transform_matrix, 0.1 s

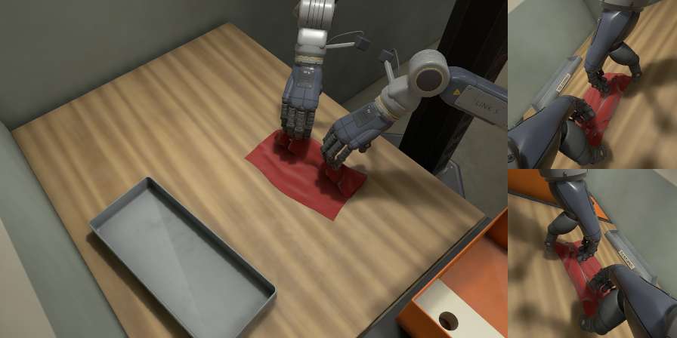R 480 -42 877, 0 0 -100, 78 62 0, 57, tips 15 11 124, 21 83 126, 4 83 126, -13 84 121, -28 86 109. L 468 72 877, 0 0 -100, -90 43 0, 58, tips 15 -11 125, 21 -83 125, 4 -84 126, -13 -84 122, -28 -86 109. Base. Camera 927 405 1574, -32 -49 -81, -80 60 -5
right matrix: -0.623 0.782 0.000 0.480 0.782 0.623 0.000 -0.042 0.000 0.000 -1.000 0.877; gripper: 0.057; thumb: 0.015 0.011 0.124; index: 0.021 0.083 0.126; middle: 0.004 0.083 0.126; ring: -0.013 0.084 0.121; little: -0.028 0.086 0.109
left matrix: -0.426 -0.905 -0.004 0.468 -0.905 0.426 -0.002 0.072 0.003 0.003 -1.000 0.877; gripper: 0.058; thumb: 0.015 -0.011 0.125; index: 0.021 -0.083 0.125; middle: 0.004 -0.084 0.126; ring: -0.013 -0.084 0.122; little: -0.028 -0.086 0.109
base: 0.000 0.000 0.000

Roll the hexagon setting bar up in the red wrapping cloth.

right matrix: -0.623 0.782 -0.002 0.468 0.782 0.623 -0.001 -0.044 0.000 -0.002 -1.000 0.873; gripper: 0.058; thumb: 0.015 0.010 0.125
left matrix: -0.427 -0.904 -0.007 0.456 -0.904 0.427 -0.001 0.069 0.004 0.006 -1.000 0.874; thumb: 0.015 -0.010 0.125
